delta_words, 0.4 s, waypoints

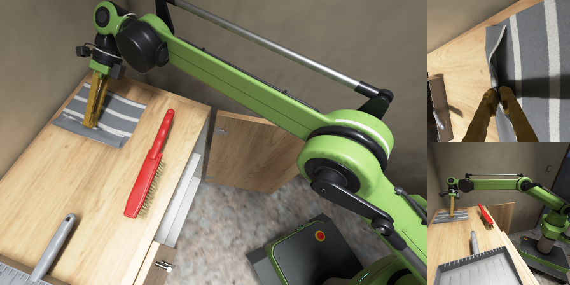R -283 554 321, -33 67 -67, 15 74 66, 1. Camera 1384, 8 90 44, 100 -9 0

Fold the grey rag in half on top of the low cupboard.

R right 9 up 6 away 28 tipaway 10 cw 1 tipright 4 open 2
